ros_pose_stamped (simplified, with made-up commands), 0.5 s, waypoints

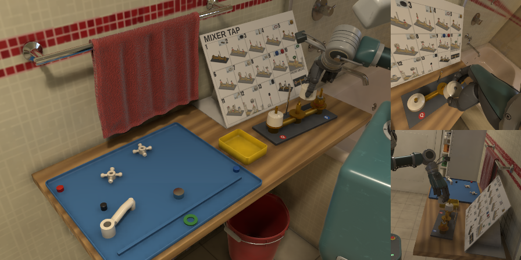R 357 -528 151, 21 7 -97, 28 -96 -1, 39, tips 15 18 124, 24 73 125, 6 73 125, -10 43 56, -22 42 51. Base. Camera 49 486 698, 48 -67 -57, -81 -58 1
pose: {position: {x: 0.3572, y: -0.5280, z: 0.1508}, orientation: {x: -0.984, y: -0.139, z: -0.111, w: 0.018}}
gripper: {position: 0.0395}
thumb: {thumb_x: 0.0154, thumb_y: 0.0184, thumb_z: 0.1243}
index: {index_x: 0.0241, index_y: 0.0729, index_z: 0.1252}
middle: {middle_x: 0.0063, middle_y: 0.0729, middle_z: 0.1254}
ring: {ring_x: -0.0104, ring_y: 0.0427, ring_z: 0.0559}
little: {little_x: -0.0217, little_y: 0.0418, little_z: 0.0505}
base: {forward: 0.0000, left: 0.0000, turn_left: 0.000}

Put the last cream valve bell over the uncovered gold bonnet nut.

pose: {position: {x: 0.3509, y: -0.6369, z: 0.1432}, orientation: {x: -0.984, y: -0.138, z: -0.112, w: 0.016}}
gripper: {position: 0.0248}
thumb: {thumb_x: 0.0163, thumb_y: 0.0298, thumb_z: 0.1221}
index: {index_x: 0.0235, index_y: 0.0672, index_z: 0.1242}
middle: {middle_x: 0.0062, middle_y: 0.0673, middle_z: 0.1232}
ring: {ring_x: -0.0107, ring_y: 0.0430, ring_z: 0.0557}
little: {little_x: -0.0213, little_y: 0.0418, little_z: 0.0504}
